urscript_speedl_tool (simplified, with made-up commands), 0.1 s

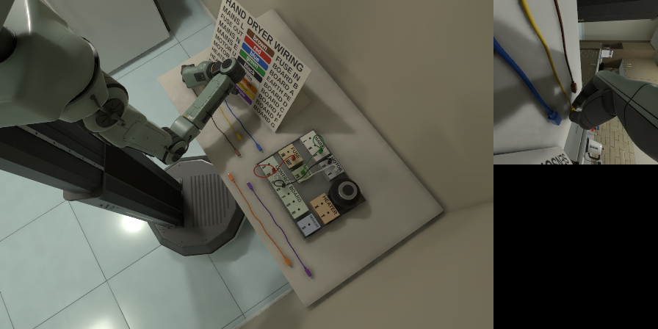R -310 1148 725, -33 61 72, -91 0 -42, 0, tips 17 46 147, 22 70 151, 8 53 79, -13 50 71. Base. Camera 2045, -8 96 28, 100 8 0

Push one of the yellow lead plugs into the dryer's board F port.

speedl(in_tool([-0.015, 0.002, -0.012, 0.00, 0.00, 0.00]), a=5)
rq_move(255)
set_thumb([0.000, 0.000, 0.000])
set_index([0.000, 0.000, 0.000])
set_middle([0.000, 0.000, 0.000])
set_ring([0.000, 0.000, 0.000])
set_base([0.000, 0.000, 0.00])
